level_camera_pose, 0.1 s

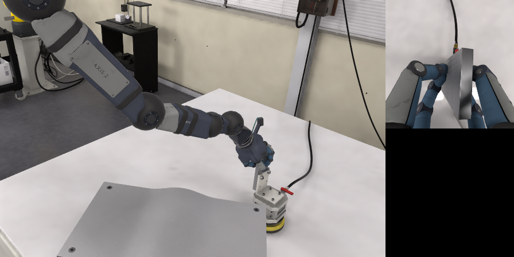R 263 662 946, 53 77 35, 25 25 -94, 10, tips 0 -13 144, 11 6 144, 1 13 145, -10 -7 143. Base. Camera 888, 2 49 87, 100 -4 0
R566665486553577535525525406010t500500500i500500500m500500500r500500500 B500500500

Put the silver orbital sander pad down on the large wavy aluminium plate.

R566662487554577535536516408000t500521486i470486476m497467476r526516481
